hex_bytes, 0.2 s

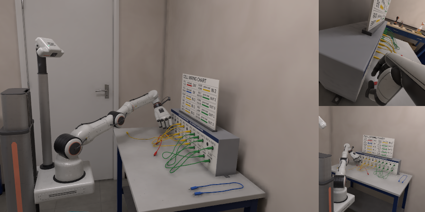R 100 525 1686, 31 95 9, 27 1 -96, 7, tips 24 46 154, 25 87 157, 9 61 100, -14 59 87, -31 57 79. Base. Camera 573, 1 20 98, 100 -4 0

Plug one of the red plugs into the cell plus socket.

800800800800800800F298008008008008008008007F18058007F58117FE7FC815800800800
